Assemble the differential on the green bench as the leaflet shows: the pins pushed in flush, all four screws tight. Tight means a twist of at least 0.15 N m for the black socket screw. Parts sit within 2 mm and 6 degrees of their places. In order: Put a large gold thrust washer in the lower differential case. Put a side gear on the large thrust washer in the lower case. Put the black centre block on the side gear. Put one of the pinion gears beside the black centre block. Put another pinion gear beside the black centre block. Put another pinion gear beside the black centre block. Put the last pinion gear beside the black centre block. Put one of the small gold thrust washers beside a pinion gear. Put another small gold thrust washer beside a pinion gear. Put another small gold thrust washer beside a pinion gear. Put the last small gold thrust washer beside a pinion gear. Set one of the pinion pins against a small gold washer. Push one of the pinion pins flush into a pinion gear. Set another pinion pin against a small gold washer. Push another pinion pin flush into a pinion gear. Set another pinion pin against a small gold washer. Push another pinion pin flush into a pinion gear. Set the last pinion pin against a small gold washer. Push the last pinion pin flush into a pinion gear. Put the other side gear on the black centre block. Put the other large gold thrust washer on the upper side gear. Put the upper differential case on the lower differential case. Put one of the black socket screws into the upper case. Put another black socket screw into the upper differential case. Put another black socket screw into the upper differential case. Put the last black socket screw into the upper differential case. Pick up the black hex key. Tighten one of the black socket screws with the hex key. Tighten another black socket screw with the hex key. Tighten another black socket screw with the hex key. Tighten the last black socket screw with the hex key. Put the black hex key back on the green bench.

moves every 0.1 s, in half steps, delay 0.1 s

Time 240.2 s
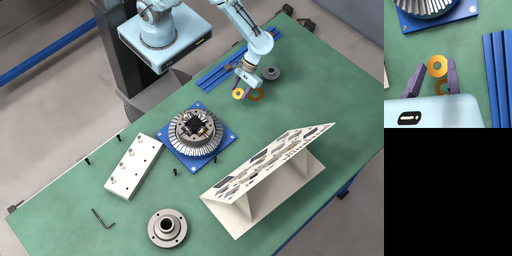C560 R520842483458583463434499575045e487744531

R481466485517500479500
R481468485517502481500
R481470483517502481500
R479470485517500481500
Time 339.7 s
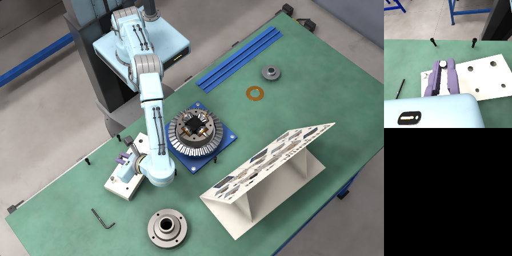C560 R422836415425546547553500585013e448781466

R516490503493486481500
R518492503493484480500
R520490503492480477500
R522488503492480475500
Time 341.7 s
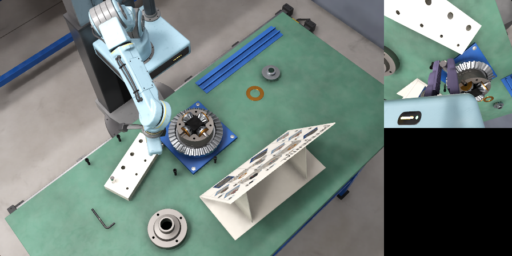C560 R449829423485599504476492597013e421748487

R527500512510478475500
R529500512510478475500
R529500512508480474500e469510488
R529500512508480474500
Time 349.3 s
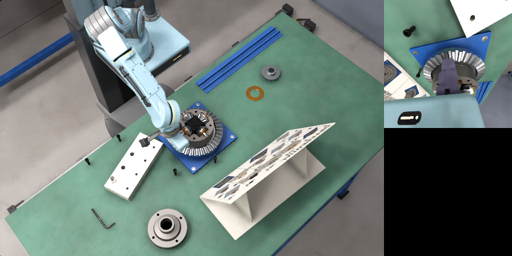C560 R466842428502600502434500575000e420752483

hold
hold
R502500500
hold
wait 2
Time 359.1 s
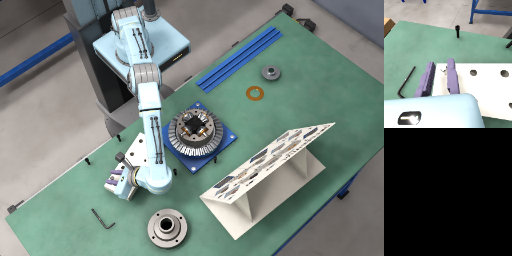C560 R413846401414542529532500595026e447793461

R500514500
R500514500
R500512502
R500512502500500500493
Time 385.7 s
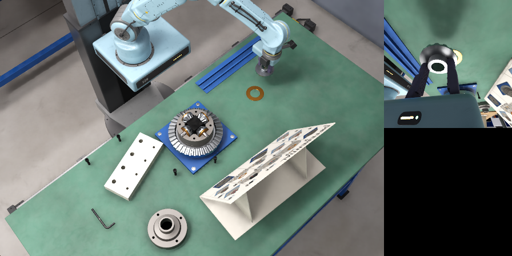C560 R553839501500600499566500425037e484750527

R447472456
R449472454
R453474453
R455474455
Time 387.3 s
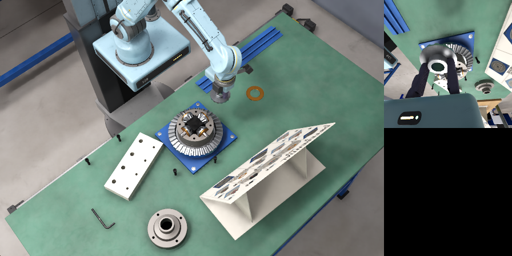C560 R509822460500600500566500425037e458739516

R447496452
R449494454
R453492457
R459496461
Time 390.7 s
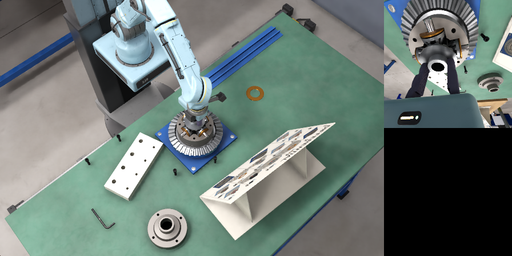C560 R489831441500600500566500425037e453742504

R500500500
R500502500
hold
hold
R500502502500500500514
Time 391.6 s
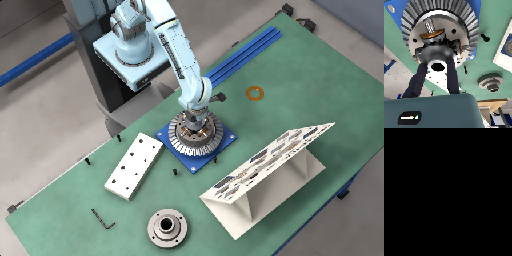C560 R489831442500600500566500425042e453742504

hold
R500500500500500500506
hold
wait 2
R502500500
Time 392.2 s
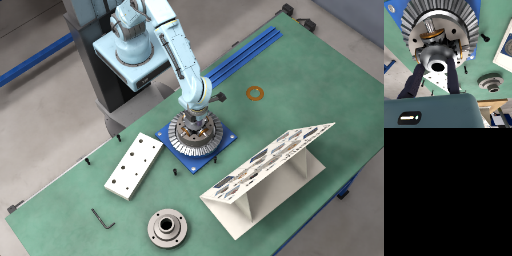C560 R489831442500600500566500425048e453742504

R502500498
R502496496500500500504
R502488494
R504480496500500500508
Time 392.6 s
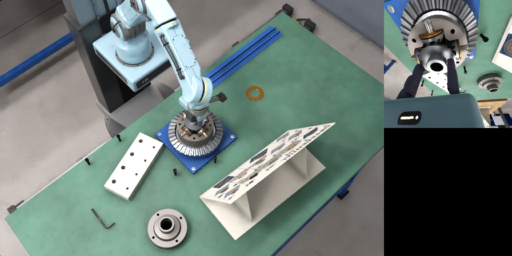C560 R489831441500600500566500425052e453743504

R508472499
R512468503500500500507
R516470507
R516476507500500500506
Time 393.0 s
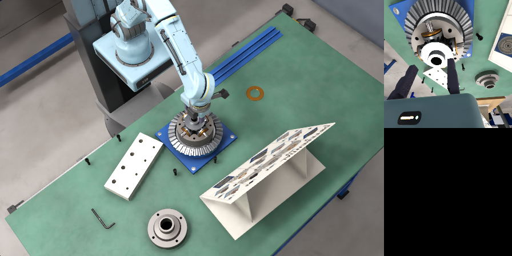C560 R492824441500600500566500425064e453741506

R512484507
R508492505500500500503
hold
R500500500
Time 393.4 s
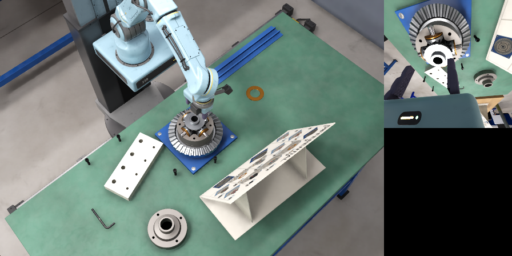C560 R494821442500600500566500425072e453741507

hold
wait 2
R508500507502498498500
R515500511504498496500
R521500515504498494500
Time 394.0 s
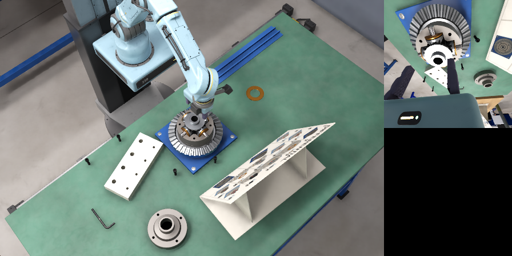C560 R494821443500600500566500425072e453741507

R527500520506496494500
R534498526509494493500
R542498529509494491500
R548498535511494489500
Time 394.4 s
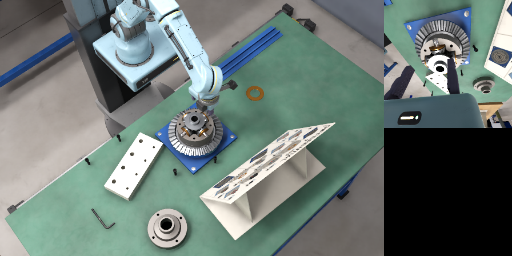C560 R501821448506600506569500428072e454741507

R551496540513492489500
R553496542513492489500
R555498544513492487500
R555504544515492485500
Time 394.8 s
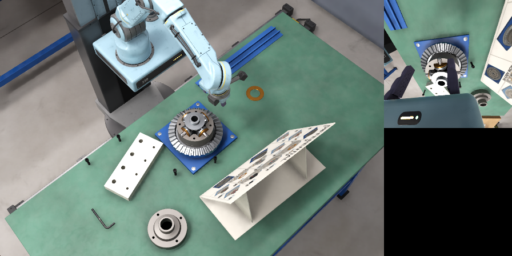C560 R511820456512598514572501431072e456742507

R553508542517492485500
R553516540519490485500
R553524540521490483500
R549530539521492483500
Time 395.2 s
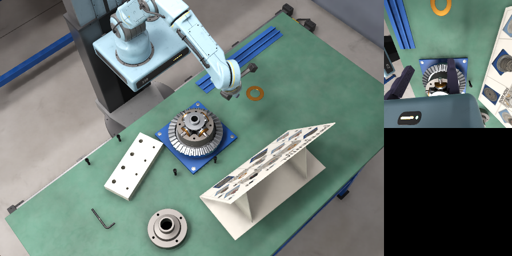C560 R525823466523593530578501437072e460746503

R547534541523490484500
R547538539523490484500
R546540533523492484500
R544538535523490484500
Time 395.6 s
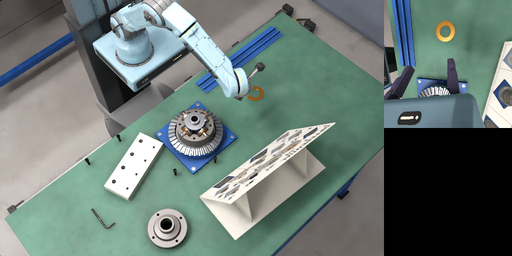C560 R536831475531583547582501443072e464754496

R542536535523490484500
R544536535523490484500
R542538533523492486500
R534542526519494487500
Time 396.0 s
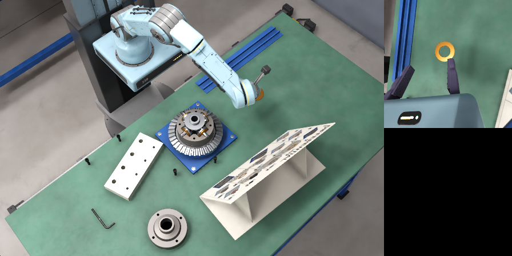C560 R546839482536569563586501449072e469764488

R525546520515494491500
R515550511508496495500e512544473
R508550505
R502542498
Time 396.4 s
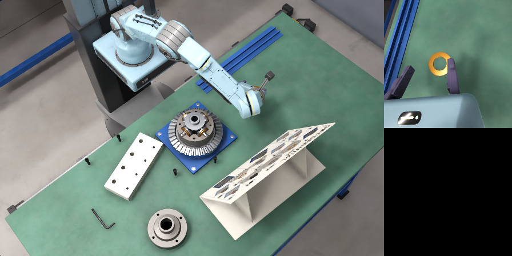C560 R551850486538560570588500452072e472774483

R502536498
R500528500
R500518502
R500510500
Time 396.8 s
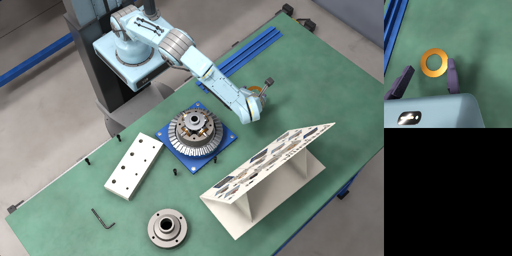C560 R551857486538560570588500452072e474778481

hold
hold
hold
hold
R498504500
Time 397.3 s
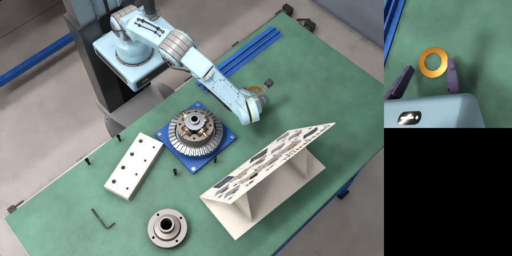C560 R551858486538561570588500452072e474778481

R500508500
R500510500
R500508500
R500506500
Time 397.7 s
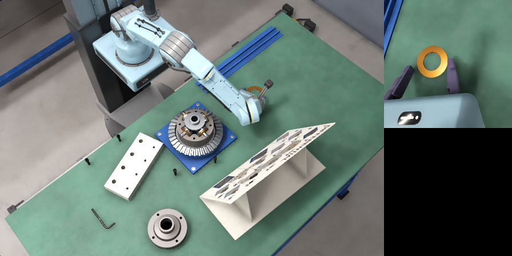C560 R551859486538561570588500452072e474779481

R500504500
R502504500
R502504500
R502504500
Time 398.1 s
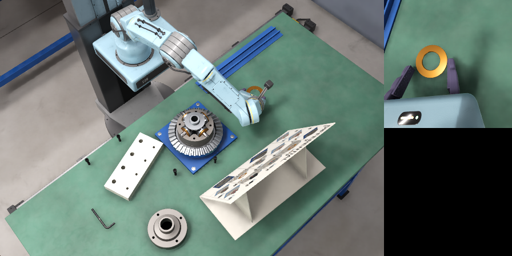C560 R551860486538561570588500452072e474780481

R500504500
R500504502
hold
R500500500
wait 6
R500500502
R502500504
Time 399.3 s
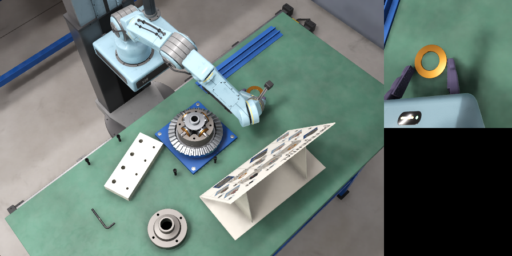C560 R551861486538561570588500452072e474780480

R502500506
R502502504
R502502504
R504502506
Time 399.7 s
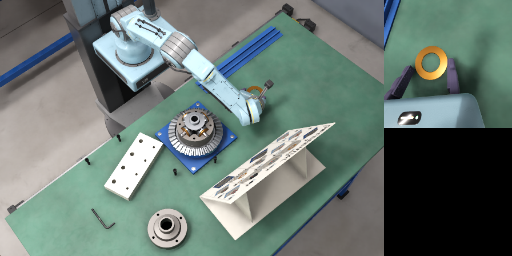C560 R551861487538561570588500452072e475780481

R503502508
R503502508
R504500506
R506502506
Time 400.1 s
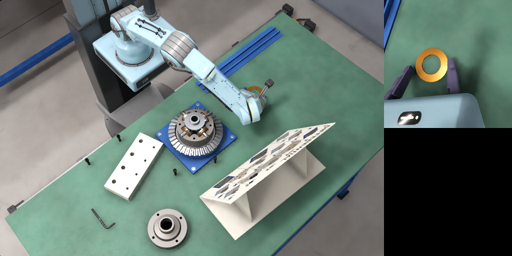C560 R552861488538561570588500452072e475780481

R504502504
R502502504
R502502506
hold
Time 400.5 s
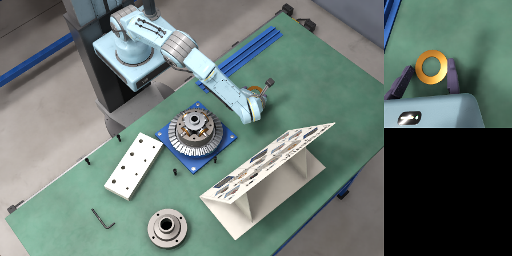C560 R552861489538561570588500452072e475779482

hold
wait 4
R504502502
R504502502500500500493
hold
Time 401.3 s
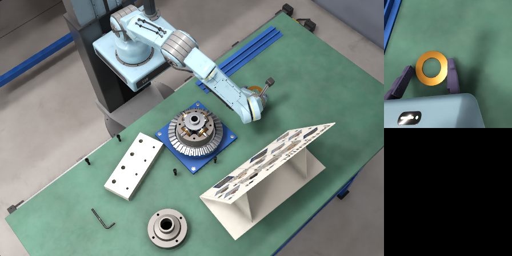C560 R552861489538561570588500452070e476779482

R502500500
R500500500500500500492
R500502500
hold
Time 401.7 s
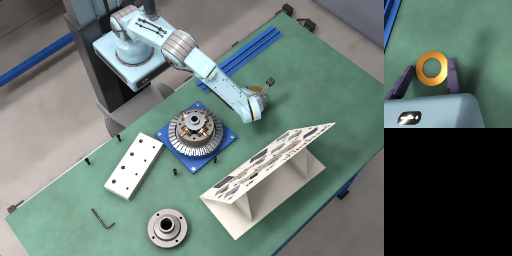C560 R553861489538561570588500452069e476779482

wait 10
R500494500
R500488498
R498478500
R498474500
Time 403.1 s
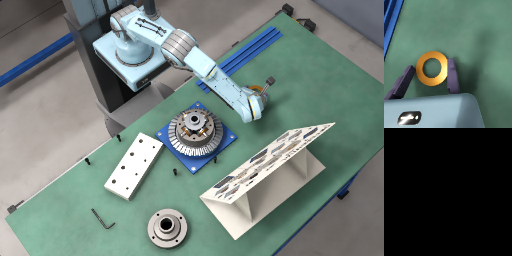C560 R553858489538561570588500452069e475778482

R498466500
R498462498
R500454496
R501450492
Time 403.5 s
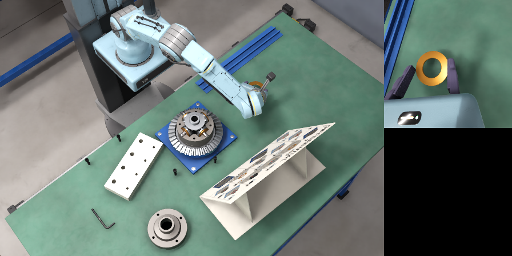C560 R552850489538561570588500452069e473773485

R497446492
R491442489
R483440485
R479440483
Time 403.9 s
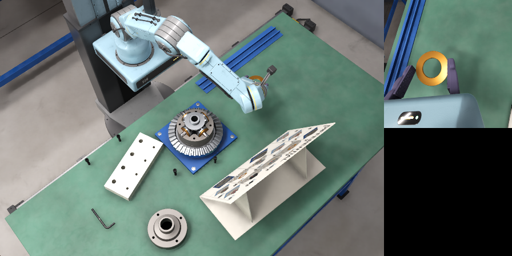C560 R550837486538561570588500452069e470766487

R477442482
R475444480
R470450476
R464454471
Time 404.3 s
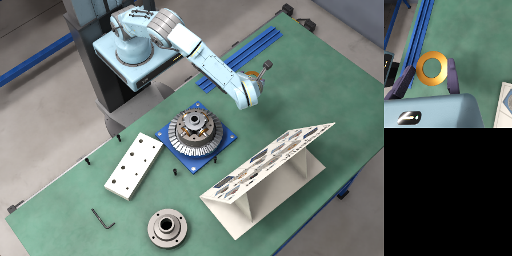C560 R544825482538561570588500452069e464760489

R458468467
R454480463
R451492461
R449496458
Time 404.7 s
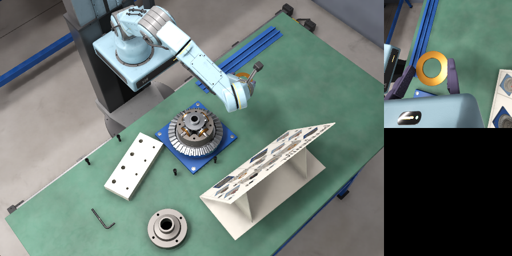C560 R536820475538561570588500452069e459758488

R447498458
R447496458
R447496458
R451500461
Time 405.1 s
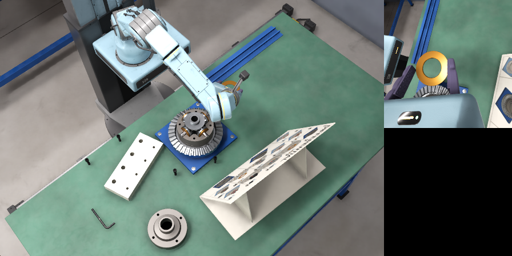C560 R524819466538561570588500452069e452758484

R451502459
R449502458
R449502458e465512478
R449500458
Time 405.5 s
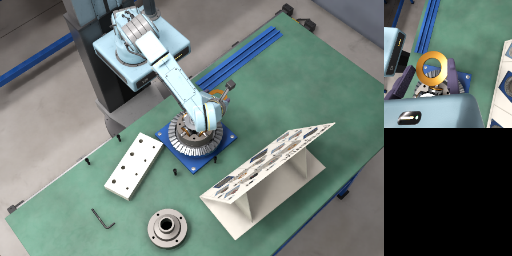C560 R512820457538561570588500452069e446759481

R449500458
R449500460
R456500465
R462500467
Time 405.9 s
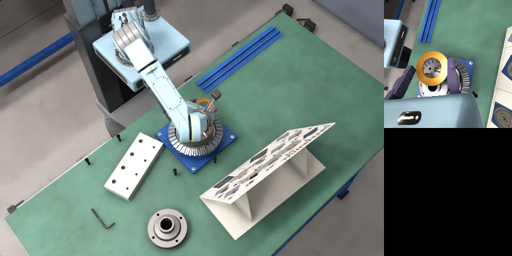C560 R501820448538561570588500452069e439762476

R466506472
R472512476
R483520487
R494524496
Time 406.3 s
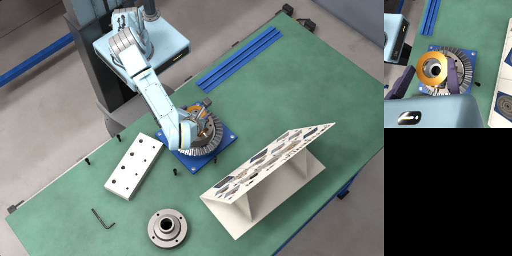C560 R494822442538561570588500452069e435765473

R498522500
R500516500500500500504
hold
R500502500
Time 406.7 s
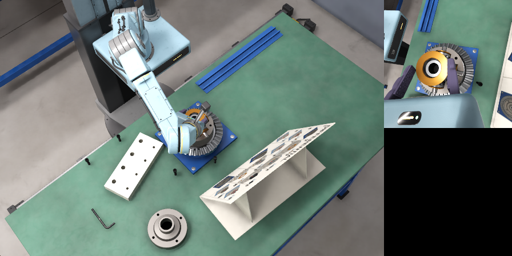C560 R494826442538561570588500452069e435766472

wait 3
R500500500
R500502500
R500504500
R500506502
hold
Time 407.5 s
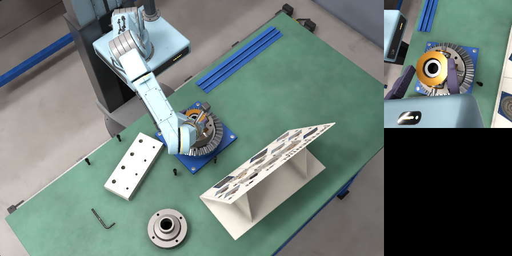C560 R494826442538561570588500452069e435767472

R500504500
R500504500
R500504500
R500502500
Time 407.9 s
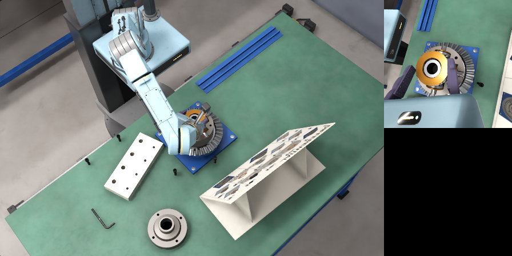C560 R494827442538561570588500452069e435767472

R500504500
hold
R500504500
R500506500
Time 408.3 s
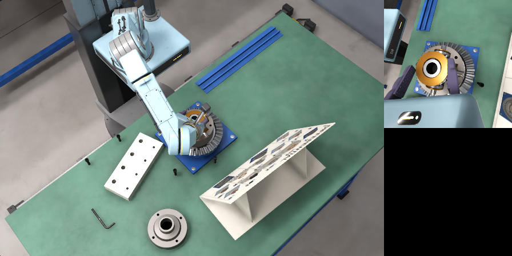C560 R494828442538561570588500452069e435767472

R502508500
R502506500
R500504500
R500504500
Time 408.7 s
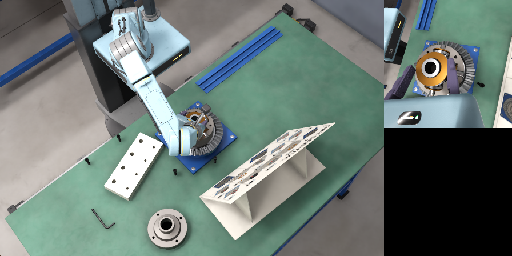C560 R494829442538561570588500453069e436768471

R500506502
R500506502
hold
hold
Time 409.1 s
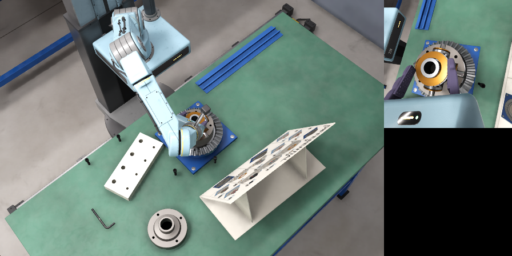C560 R494830442538561570588500452069e436768471

hold
R502500500500500500514
hold
hold
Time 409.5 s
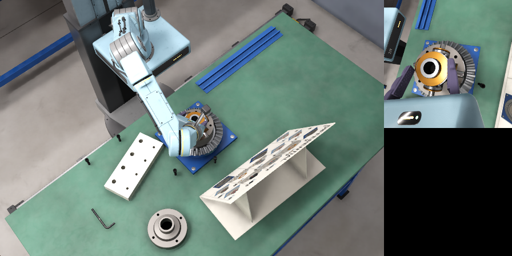C560 R494830442538560570588500453072e436768471

R502498498
R502498496
R498496496
R496490494
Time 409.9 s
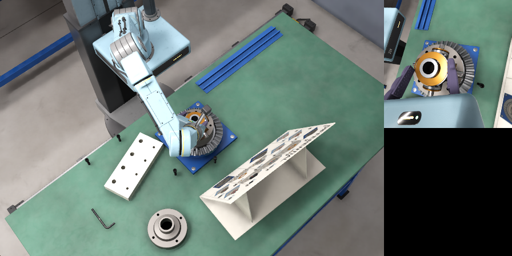C560 R494830442538561570588500453072e436768471

R495480492
R495472492
R495466492
R496468494
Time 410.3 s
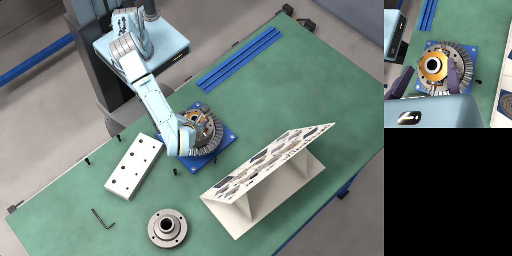C560 R493825440538561570588500452072e435768471

R498474494
R500484496
R500494498
hold
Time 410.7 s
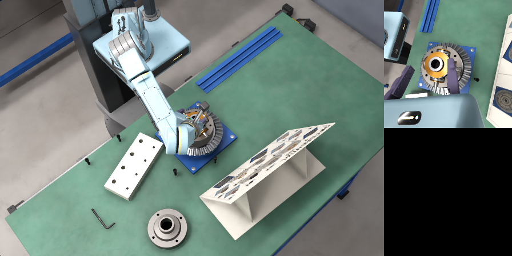C560 R493820439538561570588500452072e435767472

hold
hold
B500494500
B500484500
B500472500
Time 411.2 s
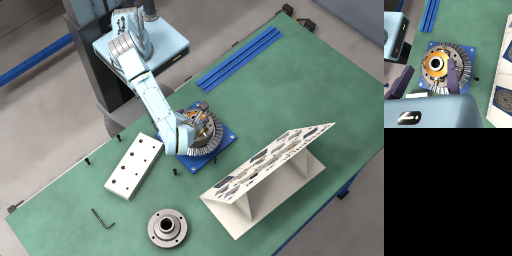C560 R491820437538561570588500453072e433767470

B500461500
B500452500
B500446500
B500442500
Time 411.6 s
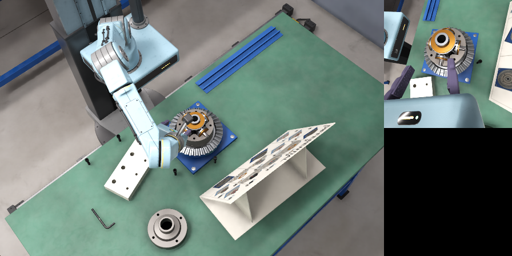C560 R475820424538561570588500452072e418767456

B500438500
B500438500
B500439500
B500444500
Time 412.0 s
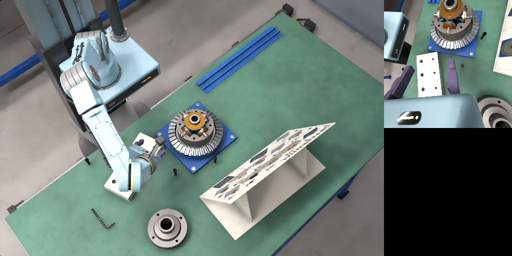C560 R455820405538560570588500452072e397767438

B500450500
B500458500
B500466500
B500477500
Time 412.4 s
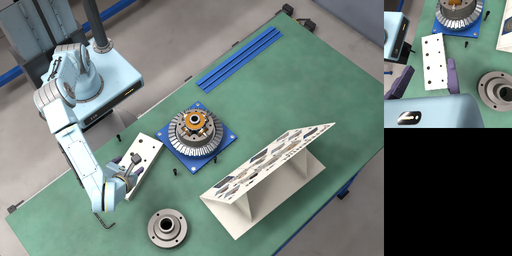C560 R440820393538560570588500452072e383767425

B500489501
hold
hold
hold
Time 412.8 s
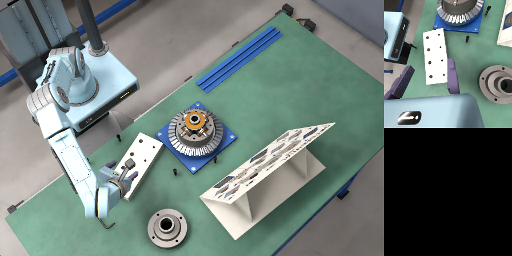C560 R439820391538561570588500453072e381767424

hold
hold
R502502498498496500500
R502502496496492500500
R504502496494490500500
